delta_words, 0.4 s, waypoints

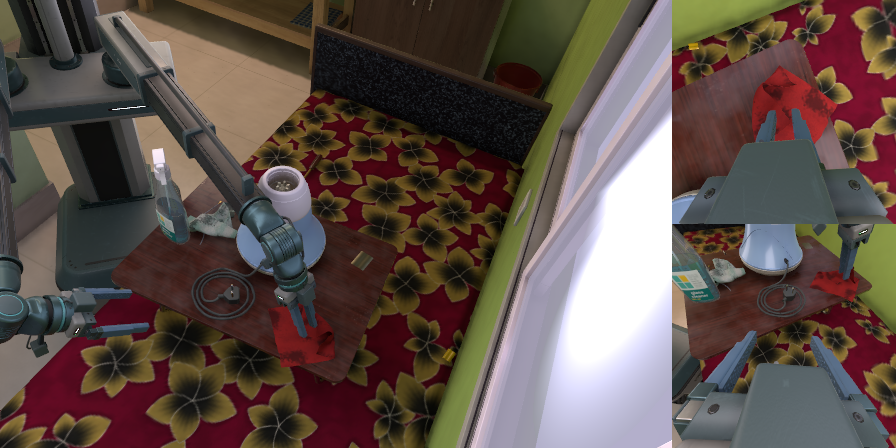R -321 908 519, 64 62 46, 58 1 -81, 80. L 36 984 544, 27 93 -23, -64 0 -77, 22. Camera 1245, 8 75 65, 99 -10 0

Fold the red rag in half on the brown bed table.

R right 0 tipaway 0 L left 8 away 8 tipaway 0
